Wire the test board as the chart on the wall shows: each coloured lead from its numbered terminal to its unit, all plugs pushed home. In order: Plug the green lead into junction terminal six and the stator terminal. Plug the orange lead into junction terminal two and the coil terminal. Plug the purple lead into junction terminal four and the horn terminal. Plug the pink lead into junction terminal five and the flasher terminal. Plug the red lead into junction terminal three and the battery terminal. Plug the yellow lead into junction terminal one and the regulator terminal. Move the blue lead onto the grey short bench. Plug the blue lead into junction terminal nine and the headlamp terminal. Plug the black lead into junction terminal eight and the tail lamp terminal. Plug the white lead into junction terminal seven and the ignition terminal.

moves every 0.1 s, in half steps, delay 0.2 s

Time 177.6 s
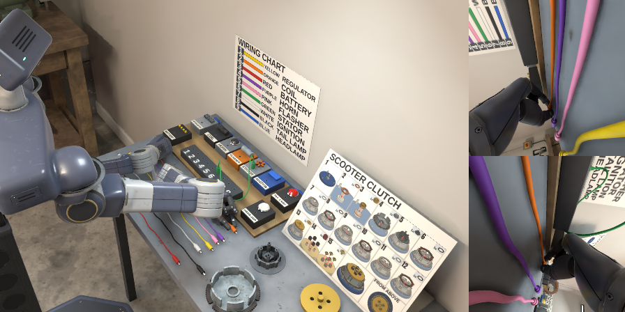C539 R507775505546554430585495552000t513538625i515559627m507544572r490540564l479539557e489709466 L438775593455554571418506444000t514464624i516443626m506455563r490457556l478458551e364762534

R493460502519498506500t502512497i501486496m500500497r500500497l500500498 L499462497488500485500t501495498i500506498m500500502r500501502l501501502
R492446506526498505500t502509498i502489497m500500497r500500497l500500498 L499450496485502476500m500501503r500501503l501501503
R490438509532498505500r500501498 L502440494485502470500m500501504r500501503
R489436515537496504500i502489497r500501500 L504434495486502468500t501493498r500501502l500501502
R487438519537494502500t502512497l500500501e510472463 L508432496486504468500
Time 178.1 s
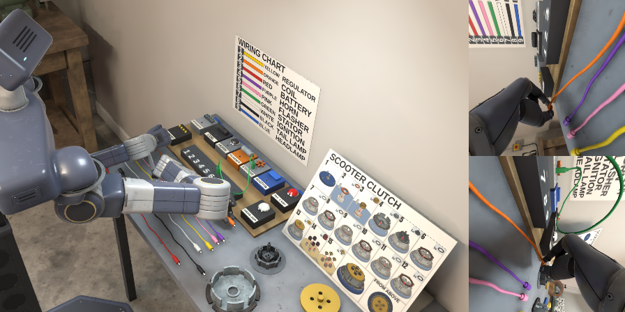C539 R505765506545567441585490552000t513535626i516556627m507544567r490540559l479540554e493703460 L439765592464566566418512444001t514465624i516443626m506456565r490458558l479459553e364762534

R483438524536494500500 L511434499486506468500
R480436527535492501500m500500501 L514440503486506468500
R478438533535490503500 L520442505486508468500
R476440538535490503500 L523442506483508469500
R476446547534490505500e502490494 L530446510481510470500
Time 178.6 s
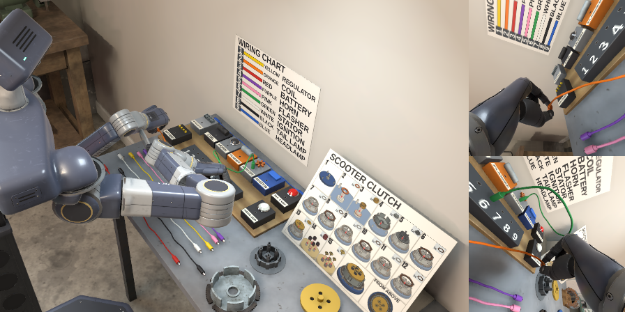C539 R501748514545584471582474551001t513534626i517555627m507544567r490541560l478540554e495697450 L443748592490582557422529445000t514465624i516442626m506456567r490459559l478460554e368762536

R476454557533488509500 L537452517480510472500
R472460569531486515500 L545460522476512477500
R470466576530484519500 L555468525471512480500
R472478577526486522500e495516520 L561474525470512483500
R474486576523488525500t502513497i501490497e497512520 L561480525468512487500t502492498i501507498r500500501
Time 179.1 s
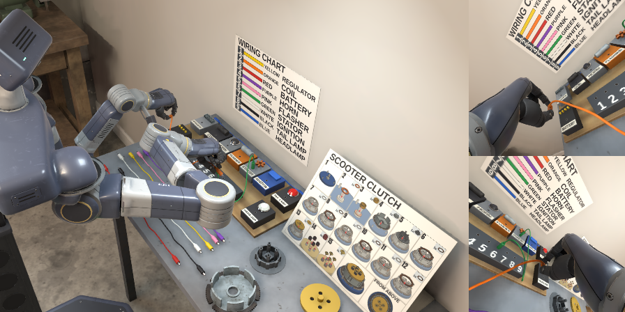C539 R494736531538592503579466551001t513534626i517555627m507544567r490541560l478540554e495696448 L455736595517591538425537445000t513465624i516442626m506456567r490459559l478460554e378759545

R476490576520488528500t502514496i501489496 L560488529465510490500i501508498
R479494575518488529500t502515496i501488496m500500499r500501499l500500499 L557494530464510494500t502491498i501509498m500500499r500500499l501499499
R481500569517488531500t502516495i502487496m500500498r500501498l500501498 L555498525465508497500t502490498i502510497m500499498r500499498
R481506563514490532500t503518495m500500497e491524520 L552504522465506497500t502489497i502511496l500499498
R482512559514492532500r500501498l501501498e488524521 L547508518463506496500m500499497r500499498
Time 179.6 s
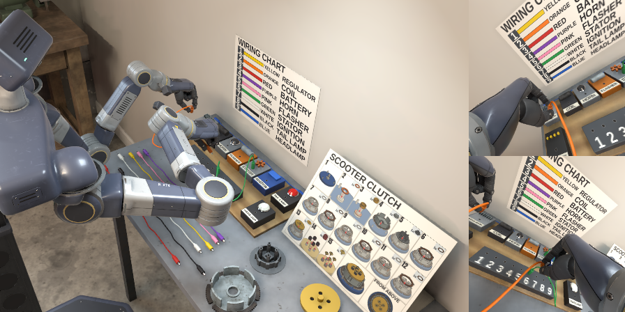C539 R487733553512596524581476554001t513533626i516554626m507544567r490542559l478540554e494701455 L473732602527596505422525442000t514464624i516443627m506456567r490459560l479459554e393749558

R483516557516494533500m500501498r499501498e487530519 L542510519463504496500t501490497r499499498l500499498
R485522550516496533500m500501498l500501499e487536513 L536516519465502497500
R488526542516496533500 L532522517465502497500
R487532538516496527500 L532532517468502493500
R483542537516498520500 L531544515475500494500i501509497
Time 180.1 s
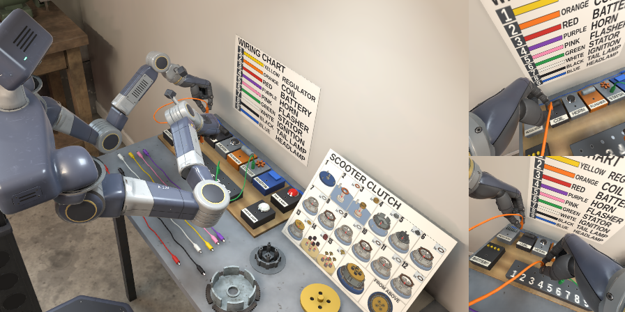C539 R482737570480591537582494557001t513534626i516555626m507545563r490543557l478542552e491709460 L485736606529591471420507440000t514464625i516443626m506455564r490457557l478458551e402739565

R485558531511500512500 L523560512487500495500t502490497i501510497
R488566523t502516495e481530513 L516568508r500500499
R492556512t502517495i502487496 L508560503m500500499
R495540502t502516495i502488496 L500540500i502512496
R499520497i502489497l501499500 L496520499t502491498i502511497
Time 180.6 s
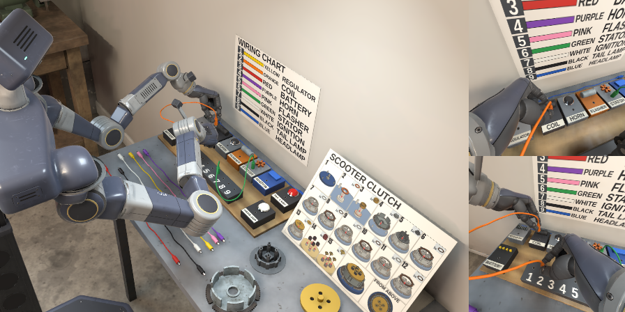C539 R478751579468584544581500558001t513534626i516555626m507545563r489543557l478542551e486720463 L492750610532584457420500441000t514464625i516443626m506455563r490457556l478458551e404736566

R499504497t502513497i501492498m500500502r500499501l501499501 Lt502494499i502508498m500501501r500500501l500501501
Rm500499503r500499502l501499502 L499498497i501507498m500501503r500501502l501501502
Rm500499504r500499503 Li501508498m500501504r500501503l501501503
Rl500499502 Lt501492498
hold
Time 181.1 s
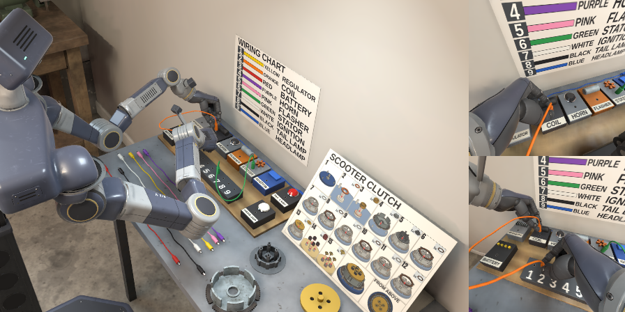C539 R478755579468584545581500558001t513534626i516555627m507544565r490542558l478541553e484722463 L492754610532584457420500440001t514465625i516443626m506456565r490458558l478459552e403738565

hold
R501498496
hold
R499498497 L499498497
Lm500500501r500500501l500501501
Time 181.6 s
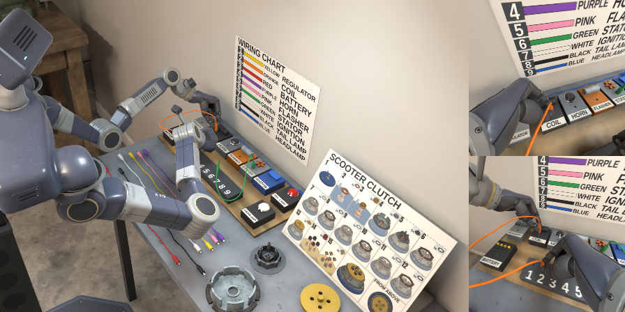C539 R478755579468584545582500558001t513534626i516555627m507544567r490542560l478540554e484722462 L492754610532584457420500440001t514465625i516443627m506456567r490458559l479459554e403738565

hold
hold
R504500501493500508500 L499504497501500503500
R513502506482500517500 L499514497504500506500
R512502508484500516500 L501514498504500506500
R505504504 L501510498
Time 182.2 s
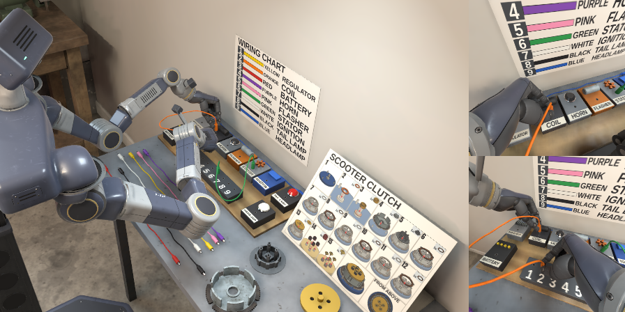C539 R478756579466584543581503558001t513534626i516555627m507544567r490542560l478540554e485721463 L492755610532585458420500440001t514465625i516443627m506456568r490458560l478460555e403738565

R501504498 L499506496
R499506497500500500500 L499504496
L499502497
hold
hold
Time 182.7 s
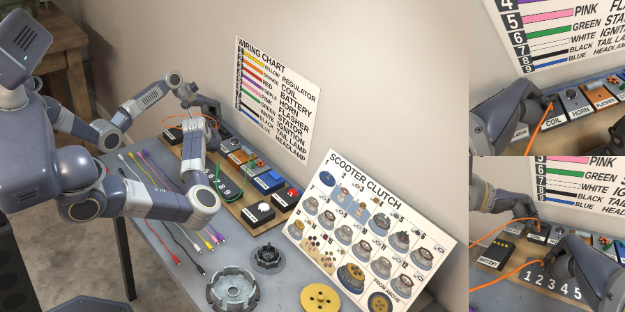C539 R480757580460584537581513557001t513534626i516555627m507544567r490542560l478540554e485719467 L492758609529586459420499440001t514465625i516443627m506456568r490458560l478460555e403738565

hold
R499502496i502490497m500500501 L498502499
R499506496t502518494i503486495l501500500 L497508501t502488497i502512496
R499514496t503524491i504479492m500500499r500500499e501502498 L497516501t502485496i502515495m500500498r500500498l500499498
R499522496t503531488i504474489m500500497r500501498l501501498e499506497 L497524501t502482494i503518493m500500497r500499497l501499498
